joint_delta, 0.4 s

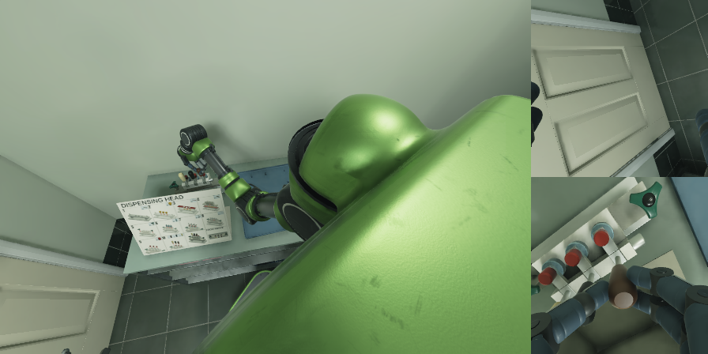R joints 8 26 90 19 -84 153, 653 -268 234, -6 -1 -100, -92 -39 6, 12, tips 0 -15 144, 12 14 146, -12 14 146. L joints 36 -13 114 2 -96 -20, 427 422 110, 68 18 -71, -68 -18 -71, 126, tips 0 75 145, 12 -74 147, -12 -74 147. Torso joints 744. Base. Head -52 55. Camera 78 -57 919, 35 -45 -82, -79 -61 0

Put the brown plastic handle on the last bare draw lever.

R500497496500507498488t500505498i500496499m500496498 B500500500 E500500
